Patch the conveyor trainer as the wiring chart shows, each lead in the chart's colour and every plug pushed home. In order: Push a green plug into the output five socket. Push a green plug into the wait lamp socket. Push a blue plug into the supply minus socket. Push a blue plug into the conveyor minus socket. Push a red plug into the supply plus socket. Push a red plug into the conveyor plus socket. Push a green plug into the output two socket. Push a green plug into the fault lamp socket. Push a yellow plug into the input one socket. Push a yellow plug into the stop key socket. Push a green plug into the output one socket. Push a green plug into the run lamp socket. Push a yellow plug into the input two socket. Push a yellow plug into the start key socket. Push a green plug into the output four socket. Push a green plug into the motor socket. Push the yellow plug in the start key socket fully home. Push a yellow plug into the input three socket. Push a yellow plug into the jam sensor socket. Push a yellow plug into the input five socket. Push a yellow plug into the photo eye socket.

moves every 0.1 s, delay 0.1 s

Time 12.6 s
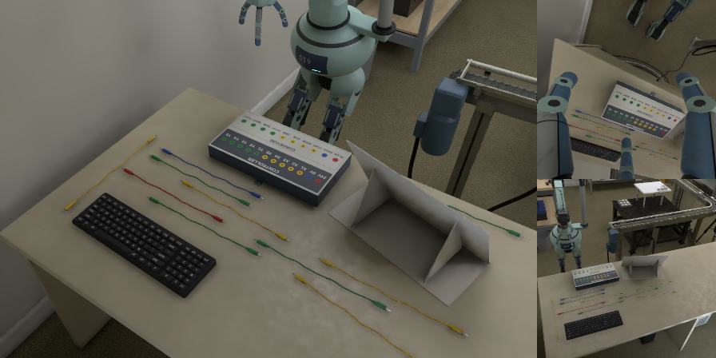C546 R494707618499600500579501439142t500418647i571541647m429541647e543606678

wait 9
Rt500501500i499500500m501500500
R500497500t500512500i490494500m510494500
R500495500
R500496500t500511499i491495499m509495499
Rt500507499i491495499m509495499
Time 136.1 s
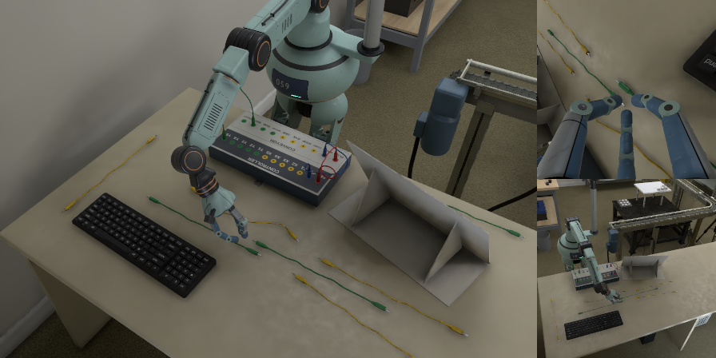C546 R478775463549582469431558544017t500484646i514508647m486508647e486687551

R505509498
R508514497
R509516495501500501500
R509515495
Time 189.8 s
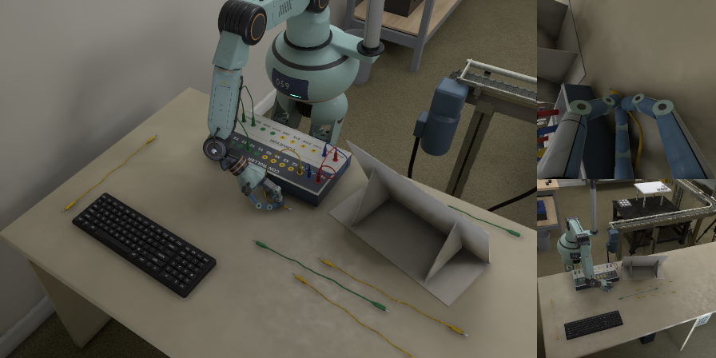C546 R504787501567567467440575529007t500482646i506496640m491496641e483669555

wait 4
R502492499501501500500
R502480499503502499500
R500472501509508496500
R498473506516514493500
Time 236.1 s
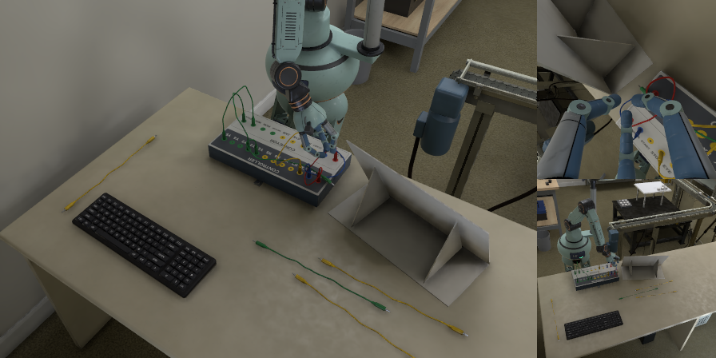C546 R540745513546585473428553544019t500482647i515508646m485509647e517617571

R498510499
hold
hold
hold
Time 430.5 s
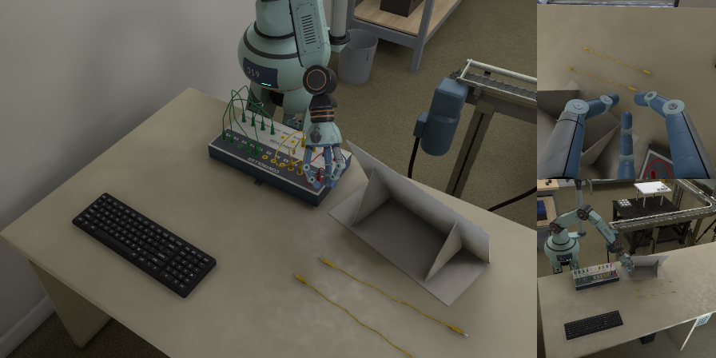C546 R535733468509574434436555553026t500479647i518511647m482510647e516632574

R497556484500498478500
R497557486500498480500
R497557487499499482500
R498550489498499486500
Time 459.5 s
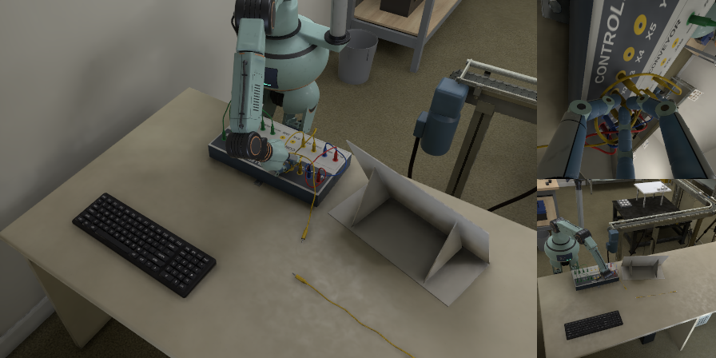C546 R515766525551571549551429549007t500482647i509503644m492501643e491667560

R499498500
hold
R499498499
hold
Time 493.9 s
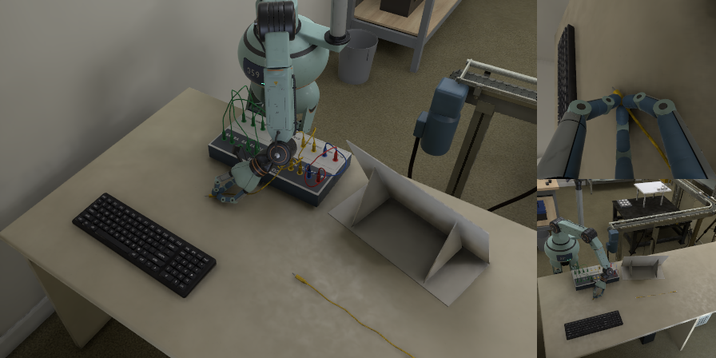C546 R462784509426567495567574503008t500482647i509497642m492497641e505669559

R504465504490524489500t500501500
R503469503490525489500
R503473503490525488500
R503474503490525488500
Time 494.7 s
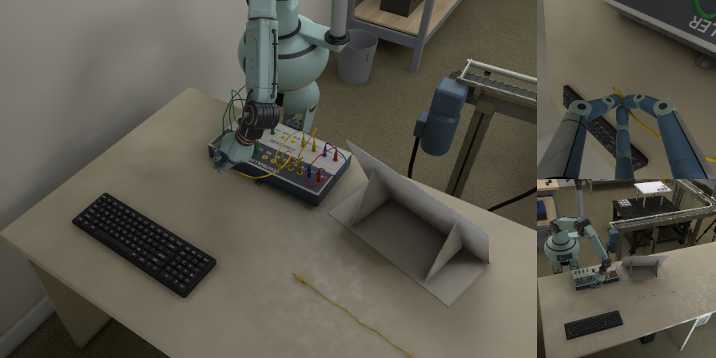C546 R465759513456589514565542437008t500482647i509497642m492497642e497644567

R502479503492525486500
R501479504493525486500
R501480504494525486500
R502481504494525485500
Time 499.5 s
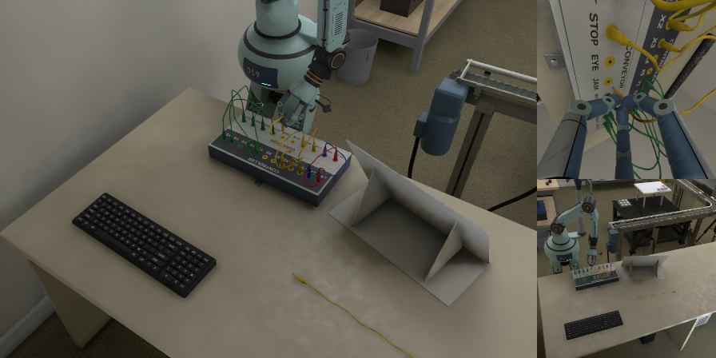C546 R512760563445576466436435459008t500482647i509497642m492497642e539626586

hold
R500500500500500499500
R499502500500500498500
R499503499500500496500
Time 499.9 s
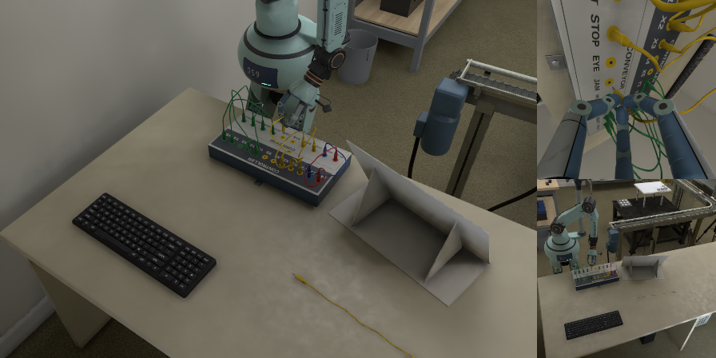C546 R512760563446577466435436459008t500482647i509497642m492497642e538626586

R498504499500500495500
R499505500500500495500
R499504500
R500504500
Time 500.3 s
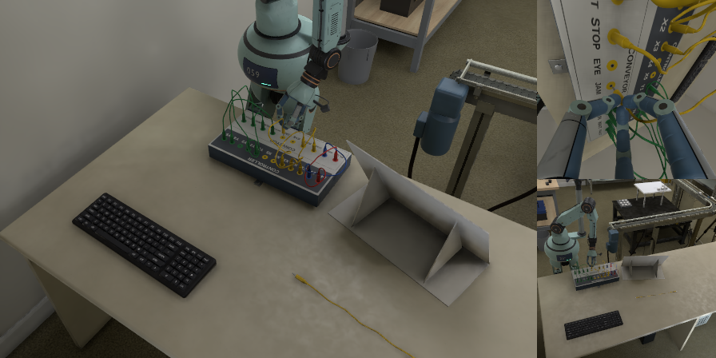C546 R512762563451580466431440459008t500482647i509497642m492497642e536625585

R500504500
R500503500
R500503500
R501503501
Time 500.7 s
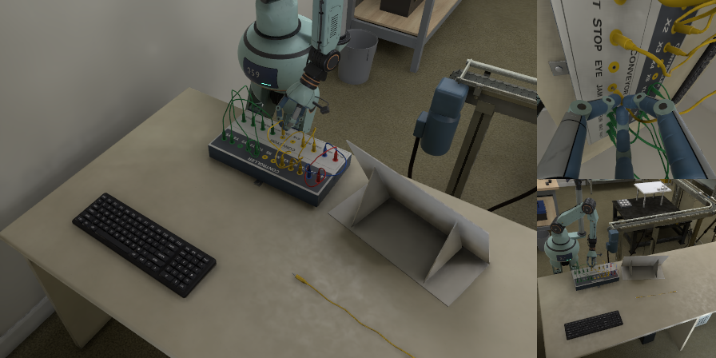C546 R512763563451580466431441459008t500482647i509497642m492497642e536627583

R501504501
R500500500
R499499499
hold
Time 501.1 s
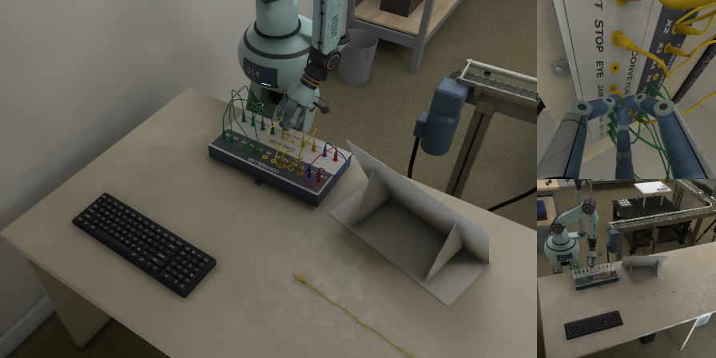C546 R512763563451580466431440459007t500483647i509498642m492498642e536627583

hold
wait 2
R501499500
R501498500
R500497500500500502500
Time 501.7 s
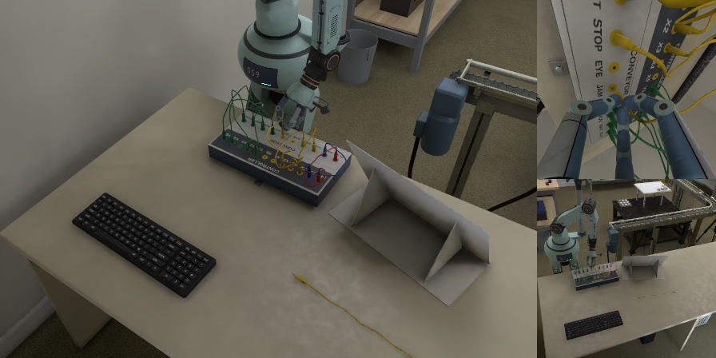C546 R512763563451580466431441459007t500483647i509498642m492498642e536627583

R500499501501500506500
R500501500502500506500
R500503500501500503500
R500503500
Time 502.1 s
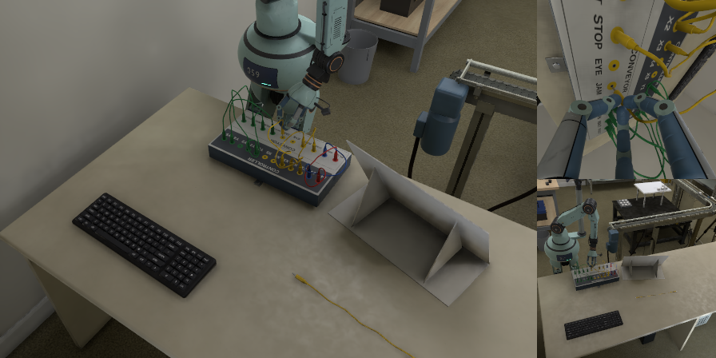C546 R512763563446578467435437458007t500483647i509498642m492498642e538628583

R500503500
R500503500
R501504500
R501504500
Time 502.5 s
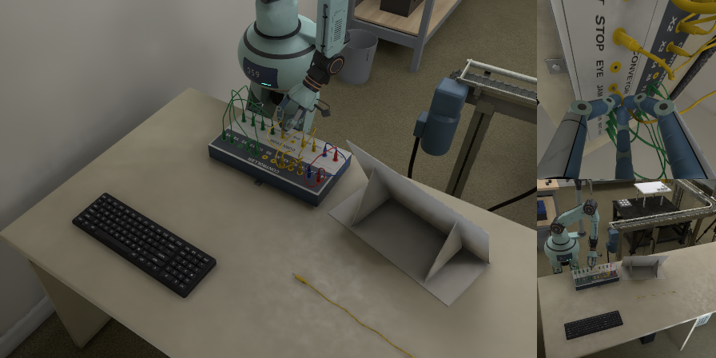C546 R512764563446577467435437458007t500483647i509499642m492498642e539630583

R500504501
R500500500
hold
hold
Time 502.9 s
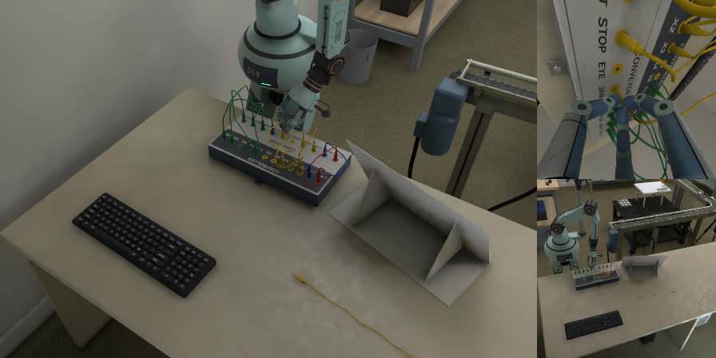C546 R512765563446577467435437458007t500483647i509498642m492498642e539630582

hold
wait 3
R499501500
R499503500
R499505500
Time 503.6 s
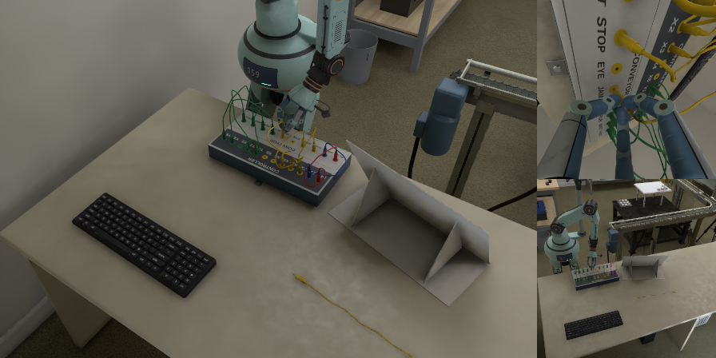C546 R512765563446577467435437458007t500482647i509498642m492498642e539631582

R500505500
R500506500
R500507500
R500508500
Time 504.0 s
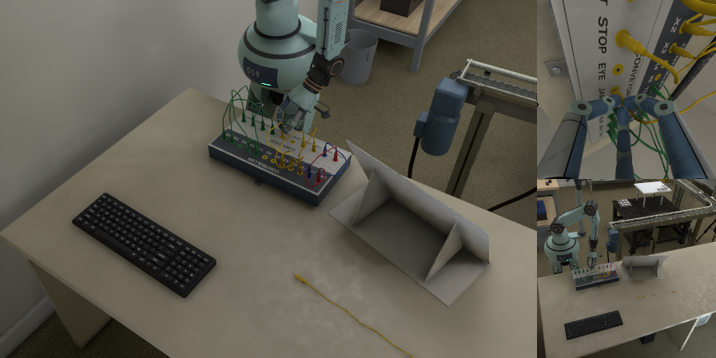C546 R512766563446577467435437458006t500483647i509500642m492499642e540632581

R500509500
R499507500
hold
R499505500
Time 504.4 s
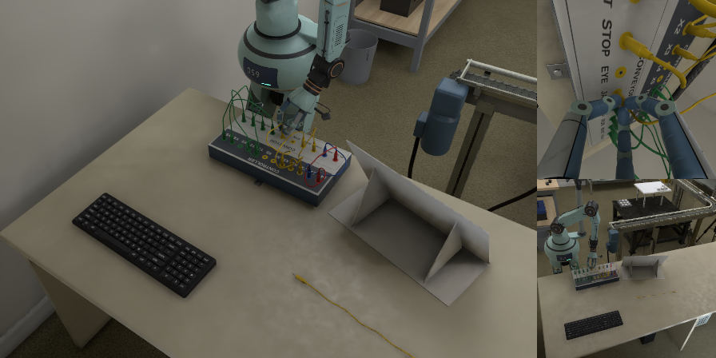C546 R512767563446577467435436458006t500483647i509501642m492500642e540633581

hold
Rt500498500i491499496m510499495
R499503500t500496500i512511506m488512506
R499501500i514513506m486514506
R498500499i515514506m484515506
R499498499i506505502m494505502
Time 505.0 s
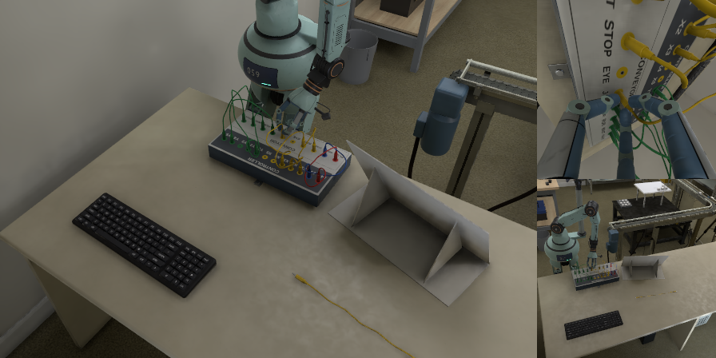C546 R512768563446577467435437458020t500480647i515508646m486508646e540633581

R500497500i499499500m501499500
R501496501i496496499m503496499
R503493502m503497499
R505489503
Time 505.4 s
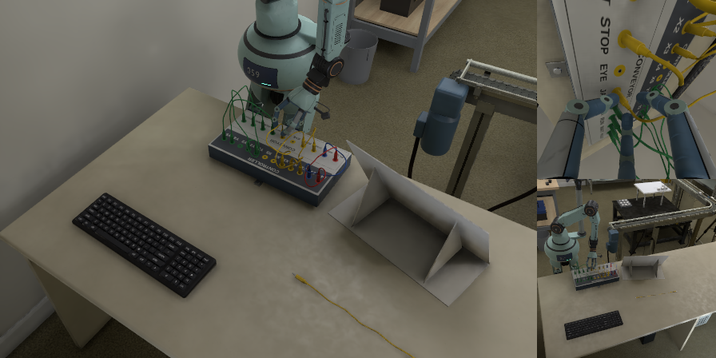C546 R512766563446577467435437458028t500479647i520511647m481511647e540631582

R509484505
R512478507
R510474503498502498500
R505472495495504495500
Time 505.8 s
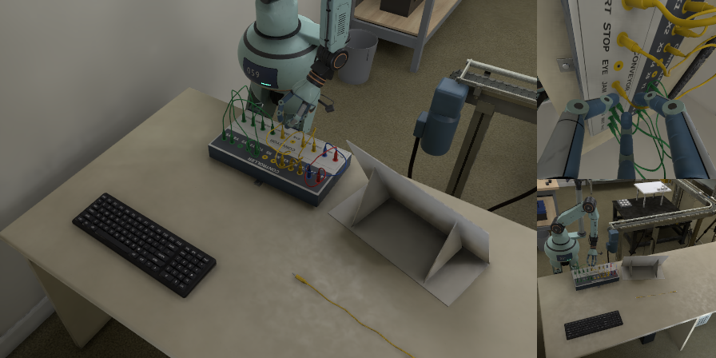C546 R515759565446577467435437458026t500479647i518510647m482510647e541625587

R501469487492508490500
R500465480489513485500
R500469473488516482500
R501477468488517482500
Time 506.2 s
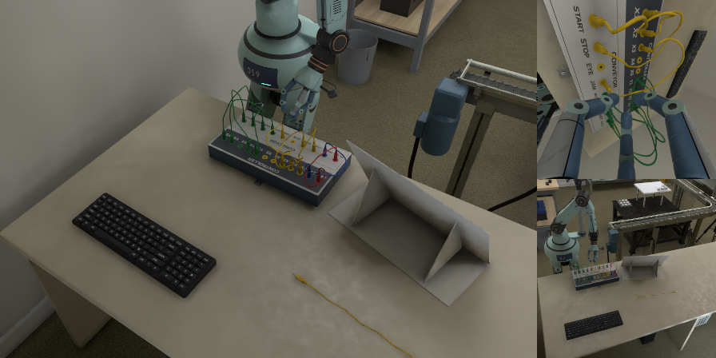C546 R517746560454581464422443474026t500479647i518510647m482510647e530611598

R502484463489517482500
R502488460490517482500
R501491459491517481500
R501494458491517481500
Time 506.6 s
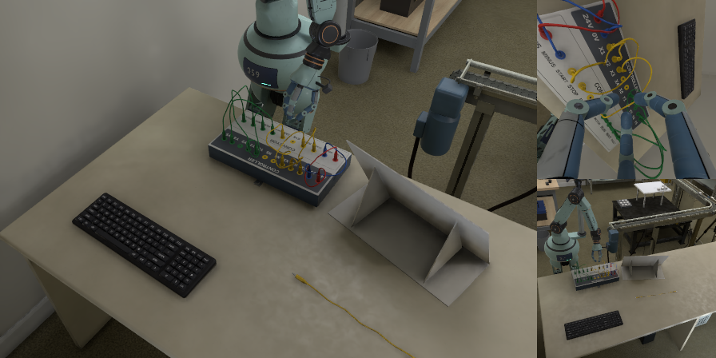C546 R518738545467586460406465504026t500479647i518510647m482510647e520606602

R502495458491516480500
R502495458492516479500
R501495458492515479500
R501496457492515479500
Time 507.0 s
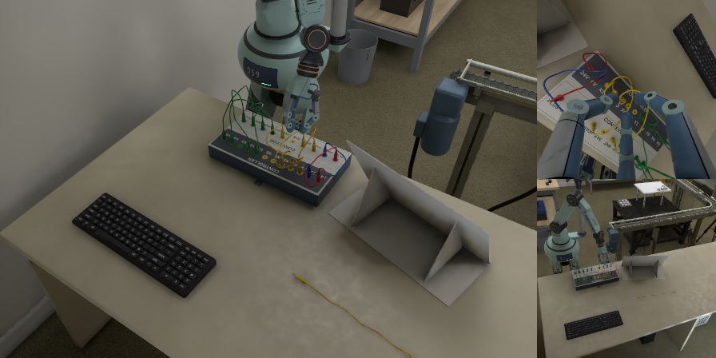C546 R519735526483588456405497531026t500479647i518510647m482510647e514608598

R501498454493515478500
R501500454494514478500
R500502460495511482500
R500503471496507487500
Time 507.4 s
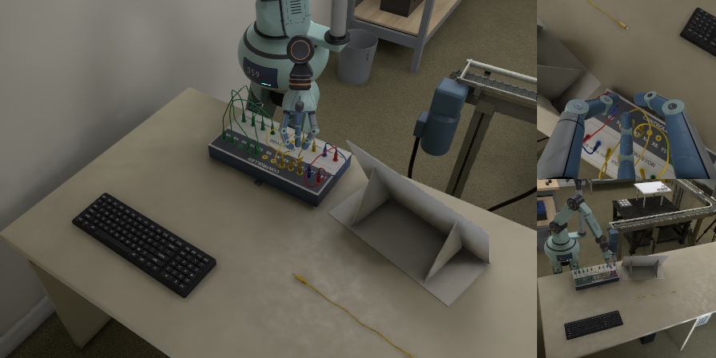C546 R519735505502586449421533551026t500479647i518510647m482510647e509614589

R501503479497505490500
R501504482498504491500
R500505482499504492500
R499507478499505490500
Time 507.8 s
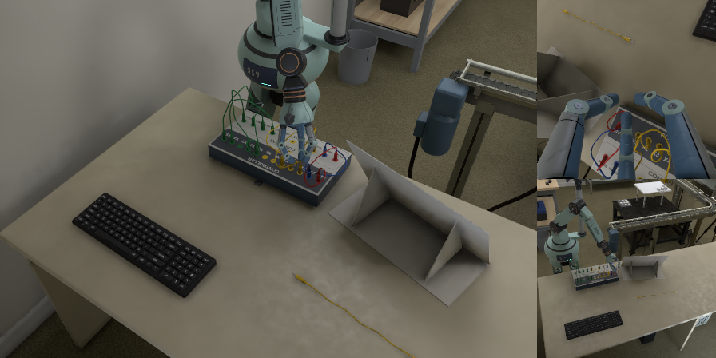C546 R520737496510583445431546556026t500479647i518510647m482510647e507619584

R500518467499507485500
R500530458499509480500
R500538456499509480500
R500539459499508482500
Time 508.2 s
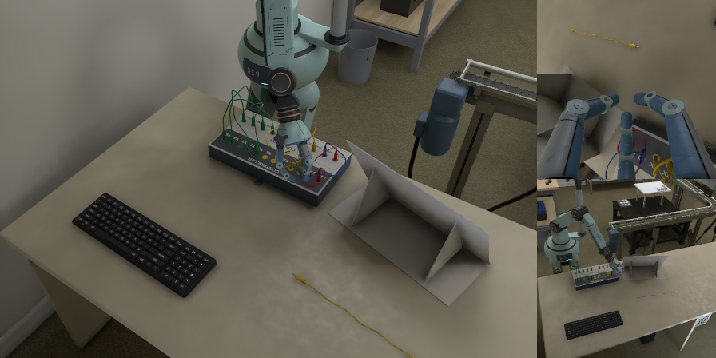C546 R520744484521579443447558561026t500479647i518510647m482510647e504629575

R500535466498506487500
R500529474497504492500
R501521481498502496500
R501515487
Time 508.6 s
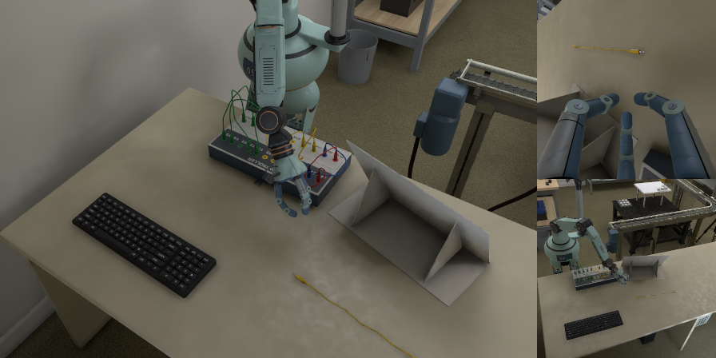C546 R521760468532573439466568564026t500479647i518510647m482510647e501652563

R500507493
R500502498499500500500
hold
hold
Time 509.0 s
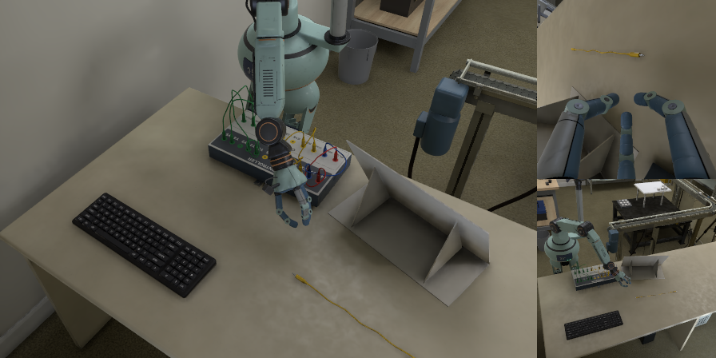C546 R521763466532572439466569564026t500479647i518510647m482510647e501655562

B500501500
B500505500
B501513500
R501501499 B501522500
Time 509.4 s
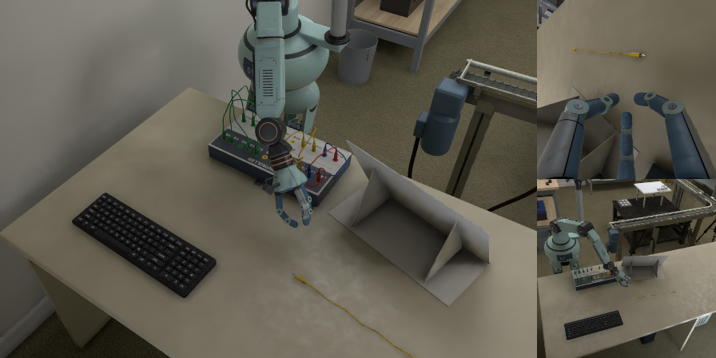C546 R521763465532572439466569564026t500479647i518510647m482510647e501655562

B501527500
B501528500
B502525500
B501520500
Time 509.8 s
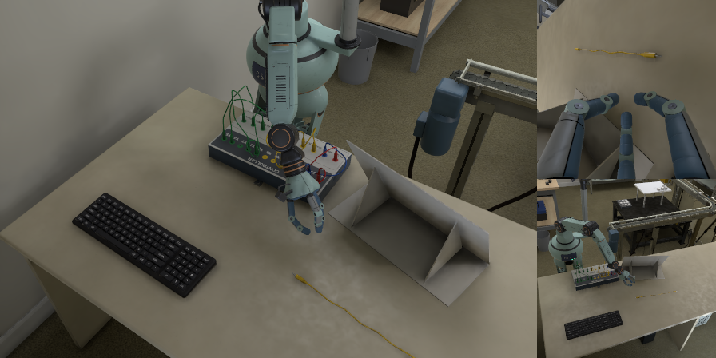C546 R530763458532572439466569564026t500479647i518510647m482510647e510655556

B501512500
hold
hold
hold
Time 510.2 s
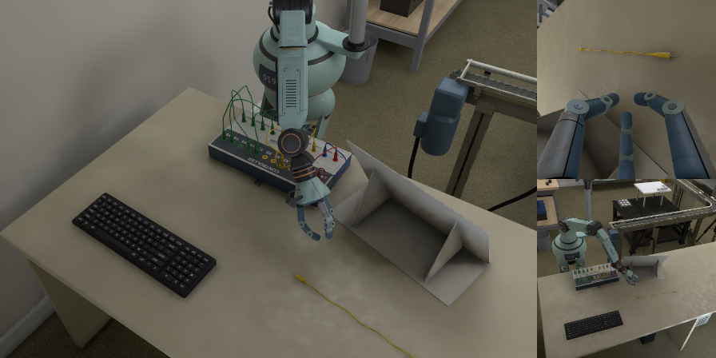C546 R535763455532572439466569564026t500479647i518510647m482510647e515655552

hold
hold
hold
hold
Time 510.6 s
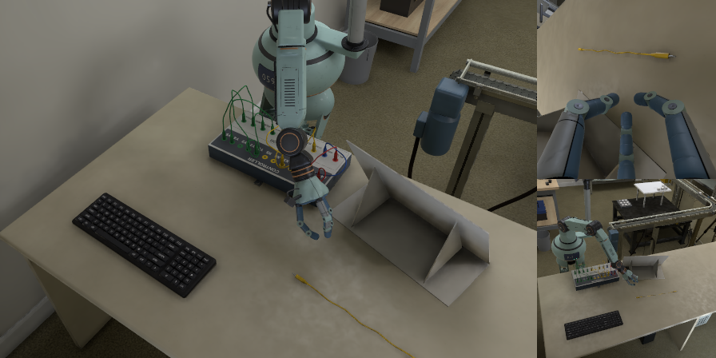C546 R535763455532572439466569564026t500479647i518510647m482510647e514655552

R498487499
R494476495
R483482487
R471498479
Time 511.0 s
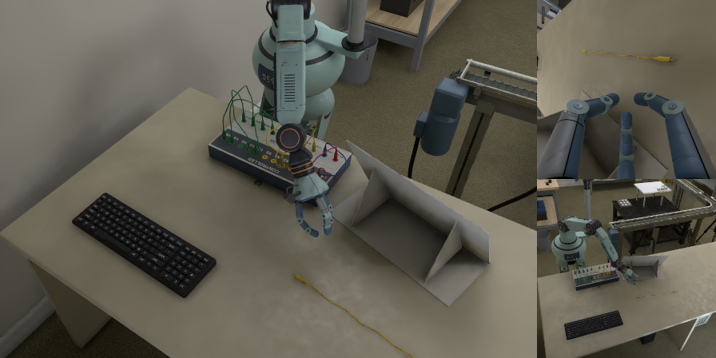C546 R533757453532572438466569564026t500479647i518510647m482510647e513652553

R466517475
R467531476
R477536483
R488534491
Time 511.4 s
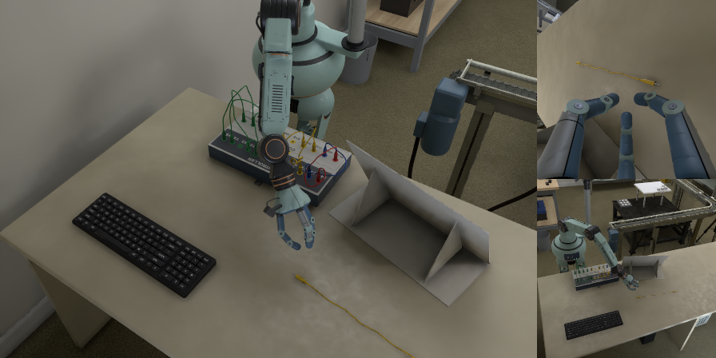C546 R520763444532573439466569564026t500479647i518510647m482510647e507664550

R495527496
R499520499
R500509499
R500504500
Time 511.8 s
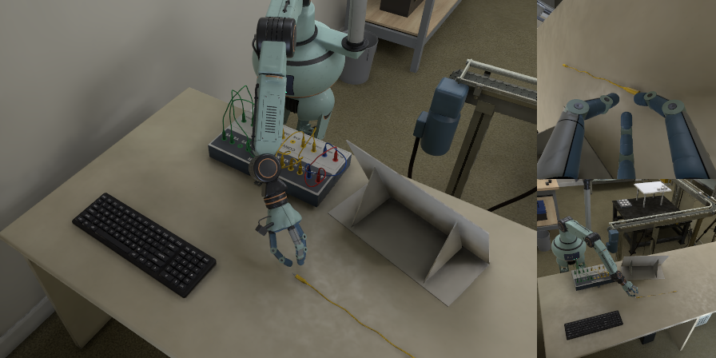C546 R517775442532572439466569564026t500479647i518510647m482510647e505677548

hold
hold
R502503496
R505507492499501499500
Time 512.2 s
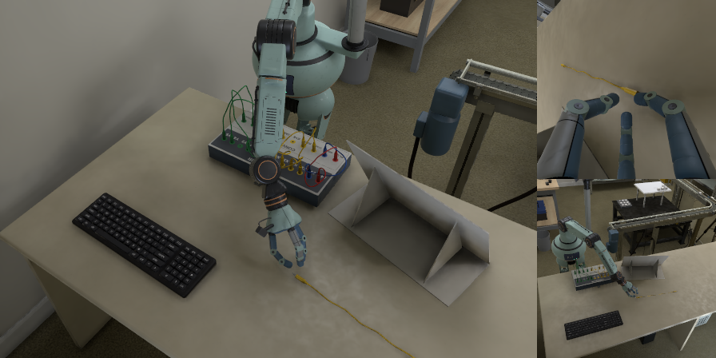C546 R517776442532572439466569564026t500479647i518510647m482510647e505679548

R507511488499502499500
R507512486
R507512486500501500500
R506511489
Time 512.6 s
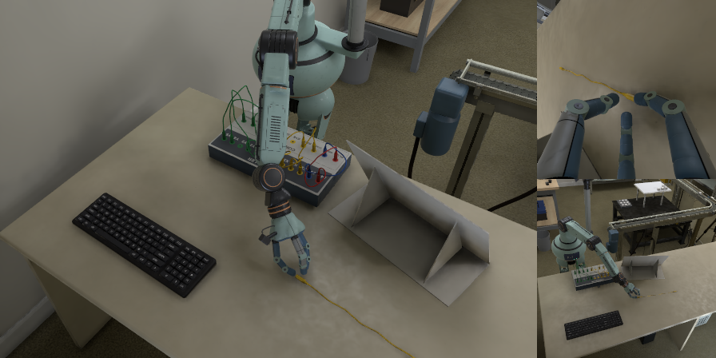C546 R519780437532572438468570564026t500479647i518510647m482510647e507687548

R504510494
R501509497
R500510499
R500512500
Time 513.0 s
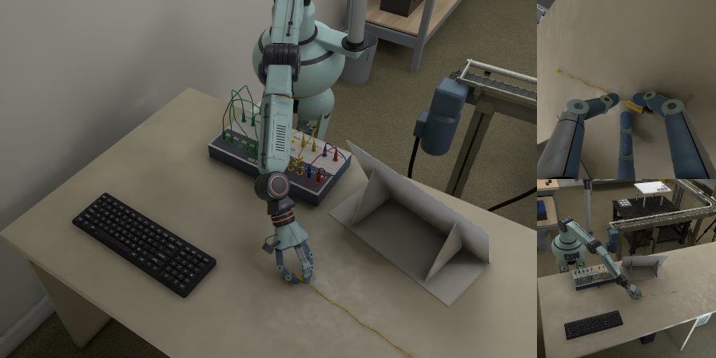C546 R521784434531572438468570564024t500479647i517508646m482509646e509697548

R501513500i501505501m499504501
R501513500i502507502
Ri504508503m498507503
Ri505510504m497508504
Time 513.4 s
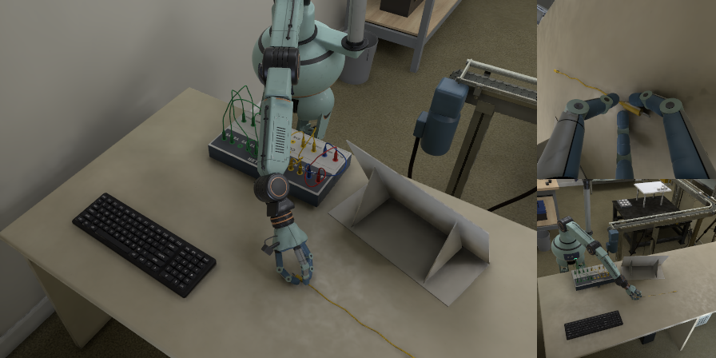C546 R520785434531571437468570564020t500479647i515503644m483503644e509699549

Ri506511505m498512504
R502511500i507512505m498514504
Ri507513506m497515505
Ri508515506m496514505
Ri492501502m510501501
Ri481494489m520494489
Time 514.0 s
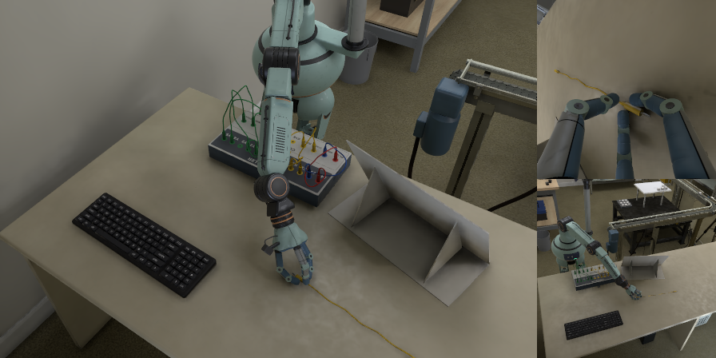C546 R520785434531571437468570564020t500480647i515504644m483504645e509700549

hold
Ri487499491m513499492
Ri490504496m510505497
hold
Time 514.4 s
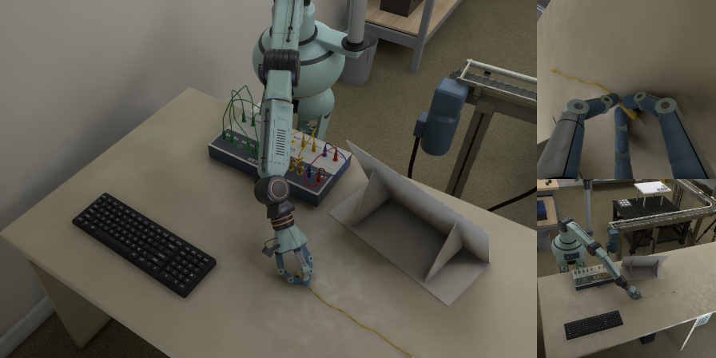C546 R520787434531571437468570564012t500480647i510497640m490496641e509701549

Ri490504497m509505498
R501505501
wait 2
R501492501
R499479503
R494472509i489499495m512500495
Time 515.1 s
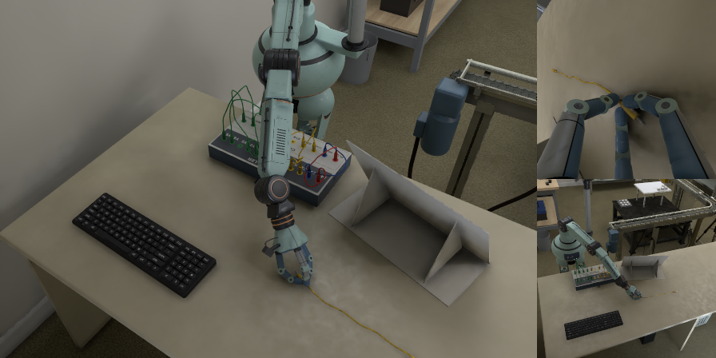C546 R521786434531572437468570564012t500480647i510499641m489499642e509699548

R488475519500499500500i487496492m515497491
R483483527i486495491m516495490
R480491532501499500500i485495489m517495489
R478496537501498500500i484495490
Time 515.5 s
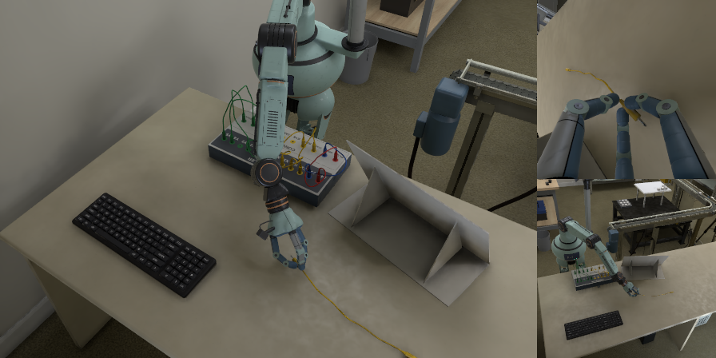C546 R516776441532571437468570563011t500480647i510500641m489499642e505678548

R476498541i484496490m518497490
R473499545501498500500
R471499548
R470498549500498500500
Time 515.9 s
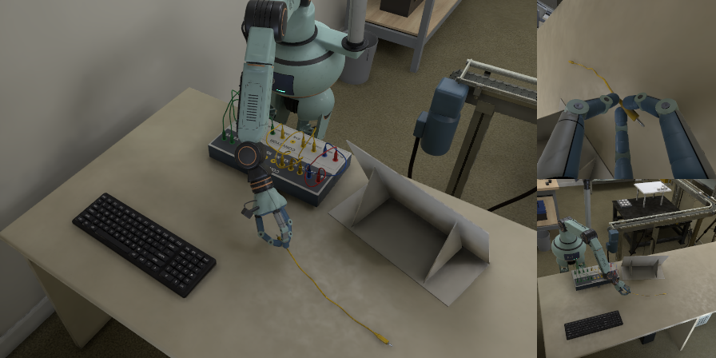C546 R504774461533572438466570563011t500479647i509498640m490497641e495661553

R470498549500497500500
R471499549501497499500
R471499548501498499500
R470498549501498500500
